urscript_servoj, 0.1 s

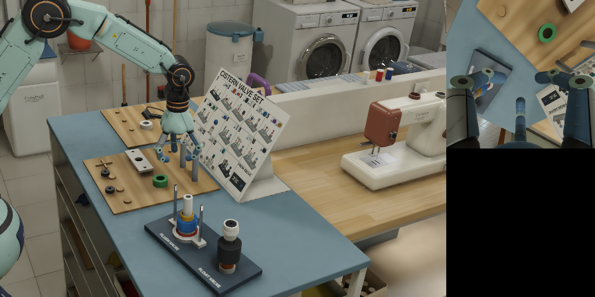R joints 7 24 93 0 56 -26, 511 -63 160, 0 -1 -100, 95 32 0, 53, tips 0 -34 136, 30 17 136, -30 17 136. Torso joints 300. Base. Camera 50 -1270 902, 39 78 -48, 91 -41 6
servoj([0.1185, 0.4250, 1.6309, 0.0040, 0.9779, -0.4502])
rq_move(161)
set_thumb([0.000, -0.034, 0.136])
set_index([0.030, 0.017, 0.136])
set_middle([-0.030, 0.017, 0.136])
set_torso([0.300])
set_base([0.000, 0.000, 0.0000])

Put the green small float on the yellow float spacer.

servoj([0.0400, 0.4252, 1.6771, 0.0066, 0.9331, -0.3479])
rq_move(152)
set_thumb([0.000, -0.036, 0.137])
set_index([0.032, 0.019, 0.138])
set_middle([-0.032, 0.019, 0.138])
